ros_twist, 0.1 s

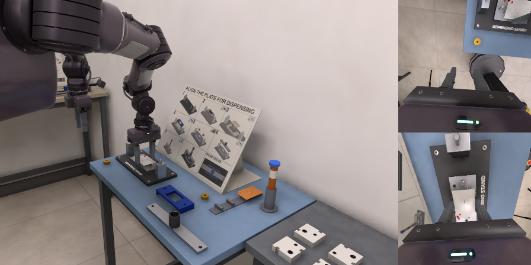R 555 -14 39, 0 0 -100, -91 42 0, 49. L 466 192 152, 0 0 -100, -41 -91 0, 40. Base. Camera -319 -656 565, 84 41 -36, 45 -89 4

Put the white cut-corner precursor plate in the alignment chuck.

right_twist: {linear: {x: 0.008, y: 0.001, z: -0.001}, angular: {x: 0.00, y: 0.00, z: 0.00}}
right_gripper: {position: 0.060}
left_twist: {linear: {x: 0.000, y: 0.000, z: 0.000}, angular: {x: 0.00, y: 0.00, z: 0.00}}
left_gripper: {position: 0.040}
cmd_vel: {linear: {x: 0.000, y: 0.000}, angular: {z: 0.00}}
